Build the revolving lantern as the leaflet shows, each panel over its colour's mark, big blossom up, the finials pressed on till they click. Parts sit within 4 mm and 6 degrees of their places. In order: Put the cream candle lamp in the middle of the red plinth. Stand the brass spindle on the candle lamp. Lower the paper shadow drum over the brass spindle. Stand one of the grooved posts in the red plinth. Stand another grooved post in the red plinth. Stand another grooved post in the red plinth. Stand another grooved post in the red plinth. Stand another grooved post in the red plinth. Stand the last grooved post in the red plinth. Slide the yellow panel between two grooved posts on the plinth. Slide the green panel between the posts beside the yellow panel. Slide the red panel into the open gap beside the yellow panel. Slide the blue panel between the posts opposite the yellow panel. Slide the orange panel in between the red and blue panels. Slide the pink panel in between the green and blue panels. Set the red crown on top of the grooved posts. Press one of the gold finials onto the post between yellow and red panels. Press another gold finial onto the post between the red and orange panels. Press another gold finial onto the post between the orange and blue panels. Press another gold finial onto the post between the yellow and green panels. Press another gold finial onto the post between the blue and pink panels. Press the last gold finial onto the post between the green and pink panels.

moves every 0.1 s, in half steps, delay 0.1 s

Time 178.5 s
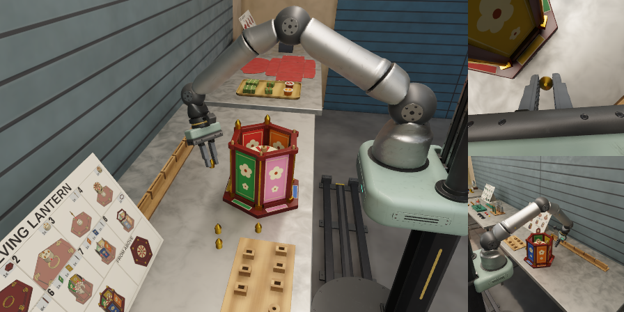C531 R484651495524592470418503443018e543546501

R520414490500506500500
R532414485499506499500
R533414483499506499500e545436478
R533416483500506500500
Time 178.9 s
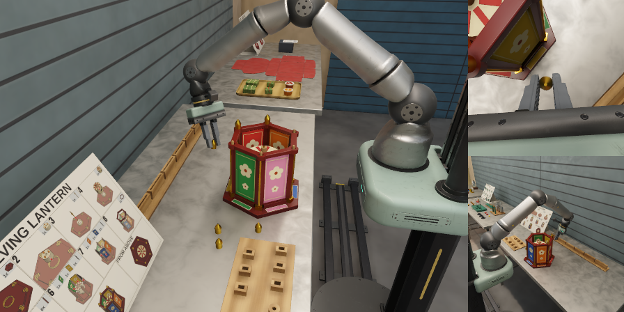C531 R487633494522592469416502446018e552534500

R535418482500506500500
R545430487499506499500
R561448493499506499500
R578466499499506499500
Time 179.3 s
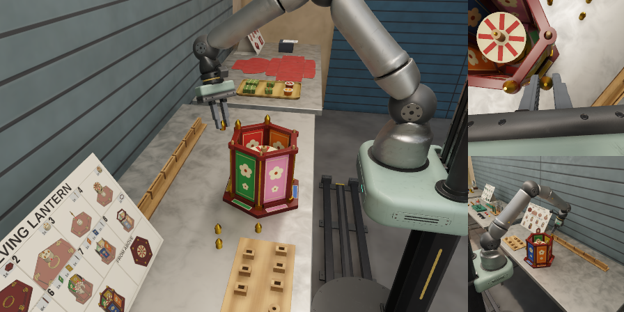C531 R496615490521592468413502451018e563520495

R588486504501506499500
R592500509501506499500
R593502504499506499500
R595502503499508499500
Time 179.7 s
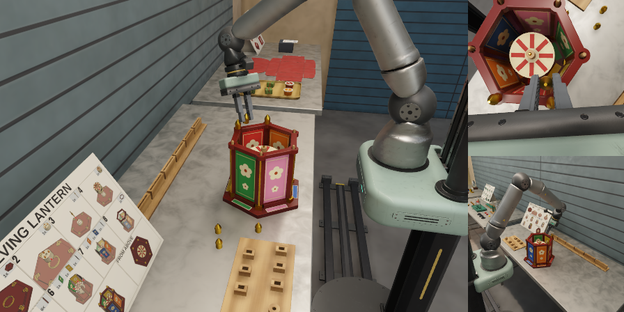C531 R514611491519593467411503455018e578510492

R593502504500508500500
R590500504500506500500
R588502501500506500500
R576502501500506497500
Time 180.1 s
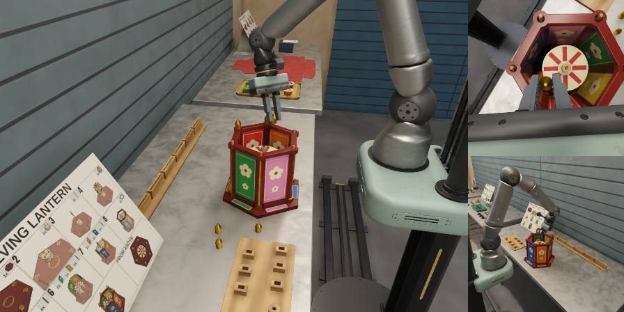C531 R535611492517592466408502460018e592503488

R559502503500504497500
R537502505
R515500502
hold
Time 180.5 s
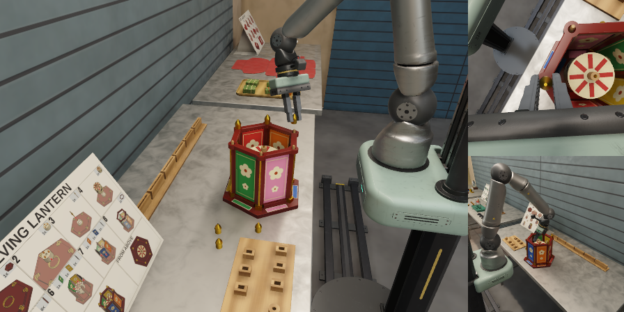C531 R548612492517592465407503463018e600500485

hold
R500510500
R500520500
R499522499
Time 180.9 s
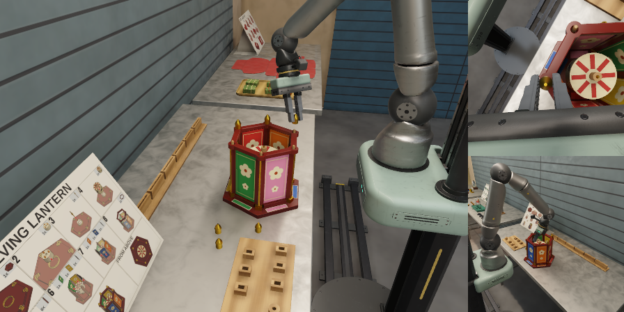C531 R549613492517592465407503463018e600500485

R500518500
R499514501501500501500
R499514501
R499518499
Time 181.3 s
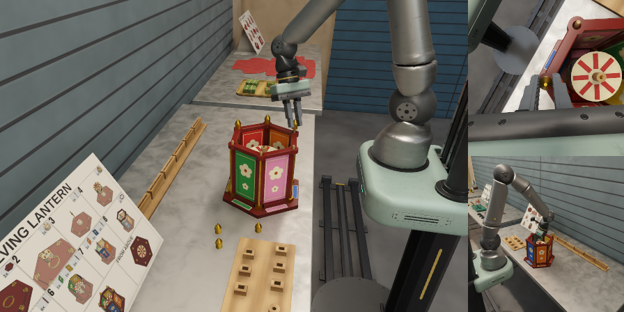C531 R548617492517592465407503463018e598501486

R499520499
hold
R500506500
hold
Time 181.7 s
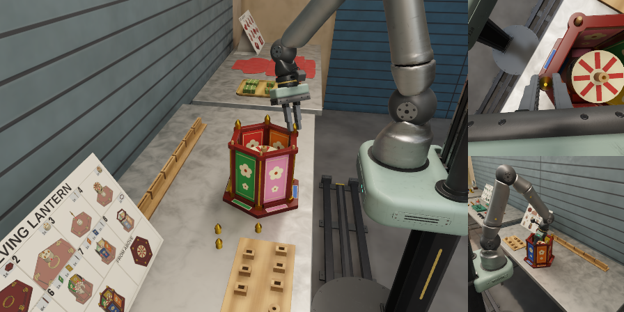C531 R548620492517592465407503463018e596502488

hold
R500506500500500500518
hold
hold
hold
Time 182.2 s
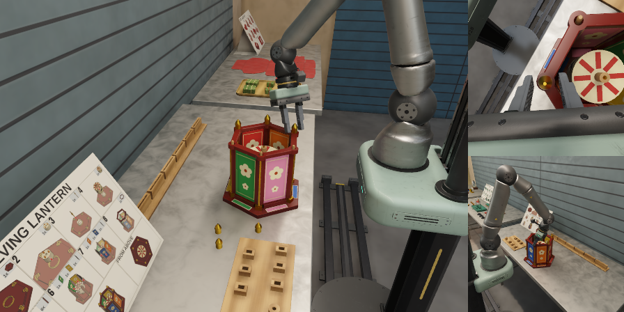C531 R548620492517592465407503463036e595502488

R498486504
R495464510
R493450498501502501500
R486448475
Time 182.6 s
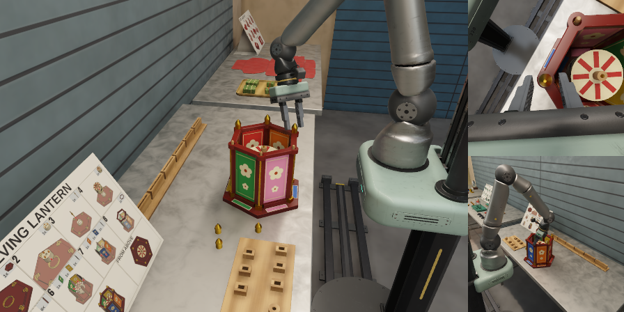C531 R548617493517592465407503463036e597501487

R474454448503502500506
R455458424507504499500
R443460411510508502500
R438460411510508502500
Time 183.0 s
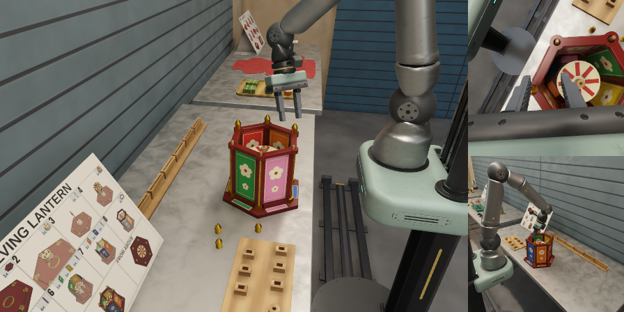C531 R542606483516594468406504465042e602499480

R430464415510510502500
R420474418513510502500
R415486418513510502500
R412496418511510503500
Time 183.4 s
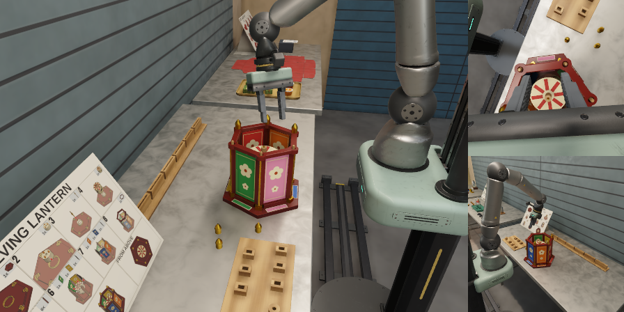C531 R526599464512596476404505472042e599499477

R413516422511510503500
R415542431513512505500
R421566442513512505500
R430586453513512505500
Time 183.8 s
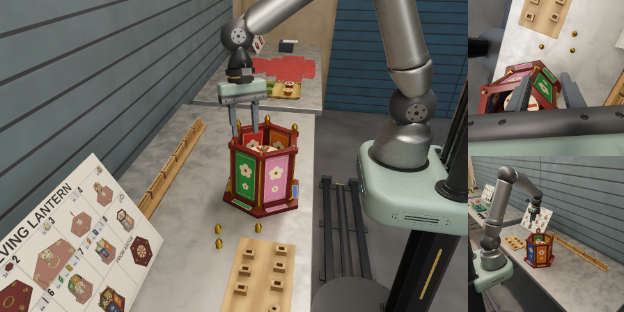C531 R507602447509598484402506481042e582505475

R444600465513512505500
R457610480513510505500e430548461
R469618490511510506500e437550460
R480624493511510506500e441552465
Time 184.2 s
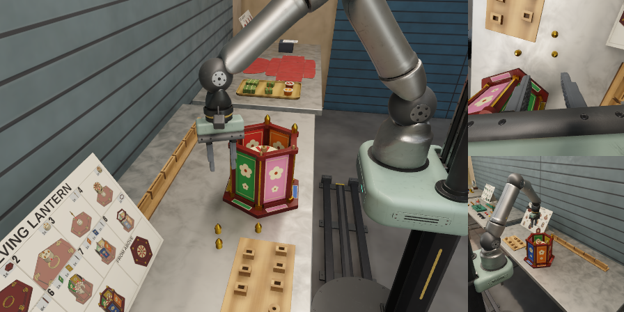C531 R494623438506600493401505490042e564516468

R489620497510508505500
R492608500508506503500
R493590501507506505500
R497566503
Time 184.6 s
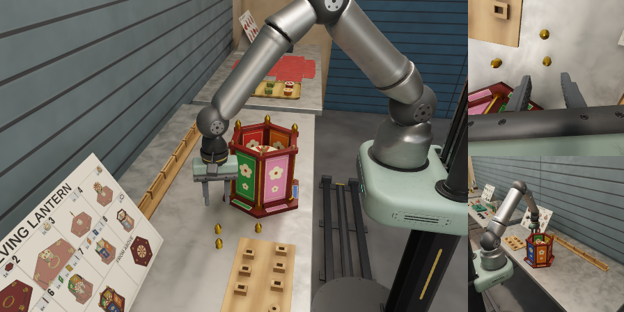C531 R491648437503600500400503496042e552528461

R500538503501502501500
R500516503
hold
hold
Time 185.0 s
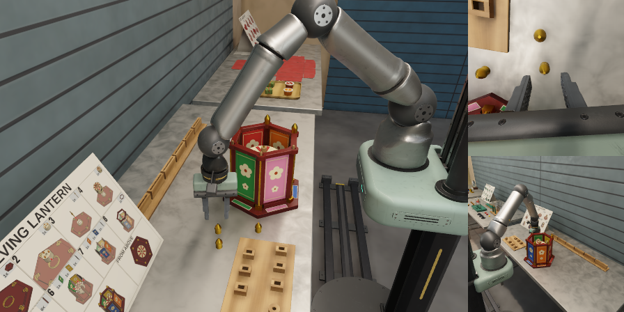C531 R490658437501600502400501498042e547533458

hold
R501518501503500500500
R504538502
R501546499
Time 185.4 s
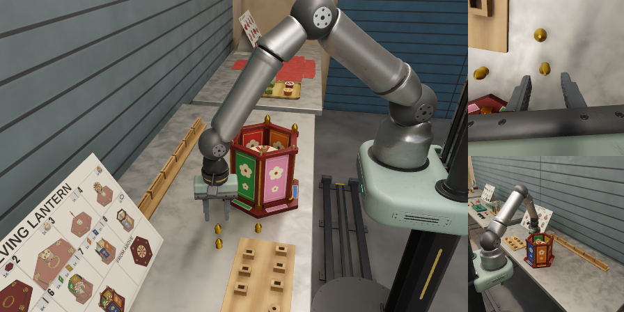C531 R491661437501600503400501498042e547534458

R501542499
R500534500
R500526500
R500514500
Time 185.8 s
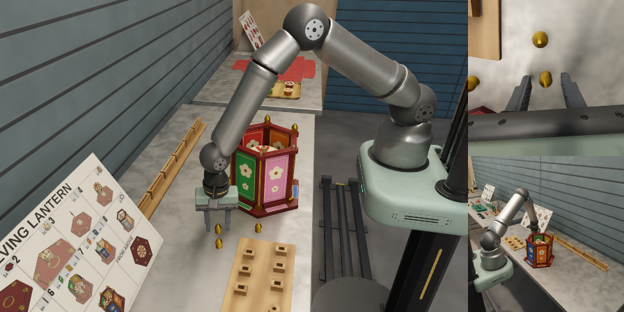C531 R491669437501600503400502498042e543539456

R500504500
hold
R500500500500500500460
R500500500500500500460
R500500500500500500463
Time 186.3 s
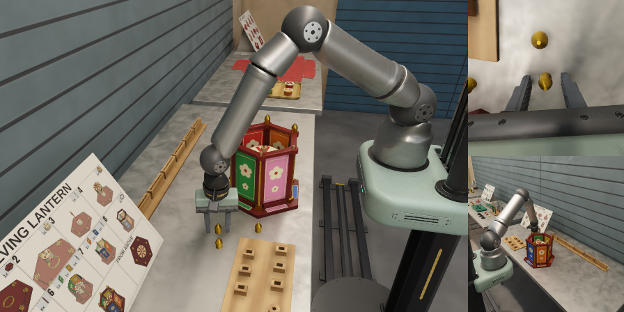C531 R491670437501600503400501498037e542541456

hold
R500496500
R500476500
R500456500
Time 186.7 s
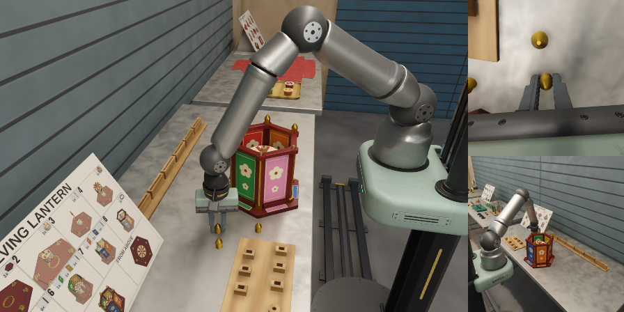C531 R491670437501600503400501498018e543541456

R501448501
R503452503
R501470501
hold
